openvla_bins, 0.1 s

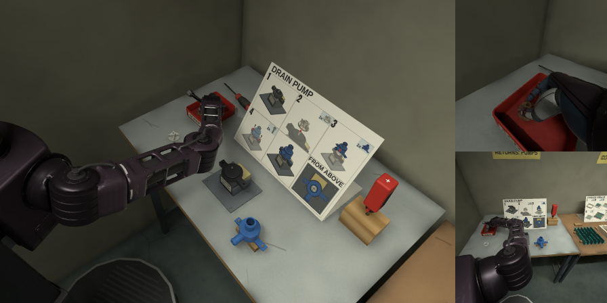R -94 -168 1261, -48 29 83, 53 -65 54, 9, tips 13 23 105, 13 52 106, 6 37 57, -8 35 50, -18 34 46. Base. Camera 891, 0 -64 -77

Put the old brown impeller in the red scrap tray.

128 128 128 128 128 128 73 128 130 129 129 128 129 128 128 128 128 128 129 128 127 129 128 128 128
